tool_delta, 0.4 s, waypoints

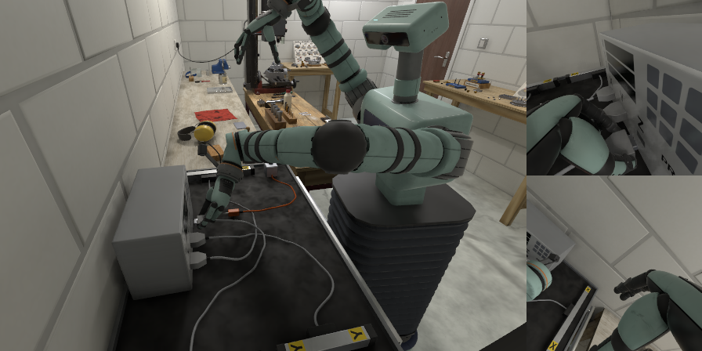R -12 103 752, 0 100 0, -100 0 -9, 81, tips 13 -10 103, 18 89 104, 3 89 105. L -142 421 496, -57 81 -15, -26 0 97, 17, tips 12 -18 105, 15 -57 106, 6 -38 52. Base. Camera 468, 0 51 86, 100 -1 0

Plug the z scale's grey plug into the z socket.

R500500500500500500500 L502500502501498499485t502478494i502521493m500500501
